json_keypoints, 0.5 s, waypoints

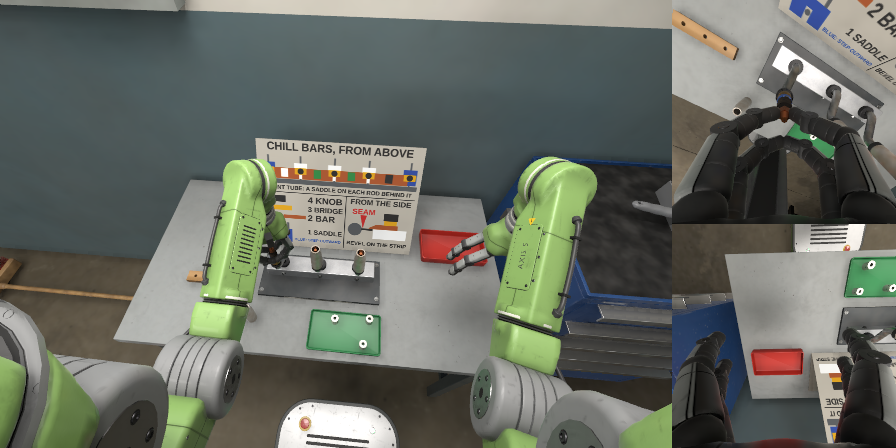R 439 -292 1042, 0 0 -100, 0 100 0, 126, tips 18 -74 147, 18 74 147, -18 74 147, -18 -74 147. L 461 190 982, -1 0 -100, 48 -88 -1, 7, tips 18 11 144, 18 -11 144, -18 -5 142, -18 5 142. Base. Head 5 55. Camera 105 6 1639, 57 5 -82, 9 -100 0
{"right": {"points": [439.1, -291.7, 1161.9, 438.9, -364.8, 1041.9, 438.9, -218.7, 1041.9], "thumb": [18.4, -73.8, 146.7], "index": [18.4, 73.7, 146.7], "middle": [-18.4, 73.7, 146.7], "ring": [-18.4, -73.7, 146.7]}, "left": {"points": [461.9, 190.0, 1101.8, 467.3, 178.4, 981.7, 454.5, 201.9, 981.9], "thumb": [18.4, 11.4, 144.3], "index": [18.4, -11.4, 144.3], "middle": [-18.4, -4.7, 141.9], "ring": [-18.4, 4.5, 141.8]}, "base": [0.0, 0.0, 0.000], "head": [0.087, 0.960]}

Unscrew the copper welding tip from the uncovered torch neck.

{"right": {"points": [438.8, -291.5, 1162.0, 438.7, -364.7, 1042.1, 438.7, -218.6, 1041.9]}, "left": {"points": [465.6, 184.5, 1101.8, 473.1, 178.1, 981.8, 457.8, 190.9, 981.8], "thumb": [18.4, -17.5, 127.0], "index": [18.4, 29.4, 115.3], "middle": [-18.4, 29.1, 117.0], "ring": [-18.4, -29.2, 116.9]}, "base": [-0.2, -0.2, 0.000], "head": [0.089, 0.960]}
